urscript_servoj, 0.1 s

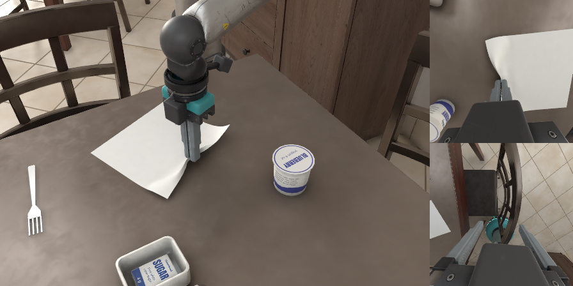R joints 94 16 -100 92 -86 81 -104, 400 20 1015, 0 0 -100, 0 -100 0, 80. L joints -18 54 11 79 57 -75 9, 237 511 789, 1 0 -100, 42 -91 0, 2. Torso joints 324. Camera 433 1040 1338, -30 -66 -68, -90 44 -2
servoj([1.6426, 0.2724, -1.7418, 1.6050, -1.5059, 1.4177, -1.8191]) # right
rq_move(0) # right
servoj([-0.3116, 0.9415, 0.1991, 1.3826, 1.0012, -1.3109, 0.1513]) # left
rq_move(249) # left
set_torso([0.324])

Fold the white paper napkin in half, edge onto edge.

servoj([-0.3160, 0.9460, 0.2050, 1.3918, 1.0055, -1.3195, 0.1568]) # left
rq_move(240) # left
